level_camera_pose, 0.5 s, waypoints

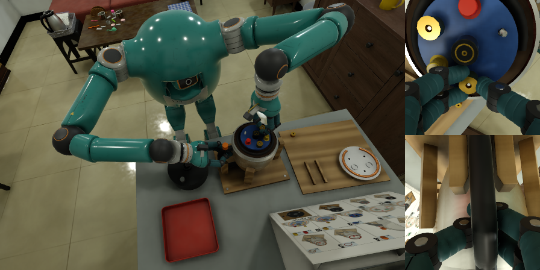R 15 653 321, 83 54 15, -18 0 98, 0, tips 0 8 140, 12 3 143, -12 1 143. L 127 567 378, 3 100 -3, -64 5 77, 5, tips 0 11 144, 12 -11 146, -12 -11 146. Base. Camera 784, -9 84 53, 99 11 0
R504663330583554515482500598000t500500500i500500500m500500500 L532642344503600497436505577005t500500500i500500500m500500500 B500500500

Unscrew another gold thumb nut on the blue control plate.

R503663330583554516480501598000t500524479i500480488m500479487 L532642345505600498422505563000t500466477i500528484m500527485
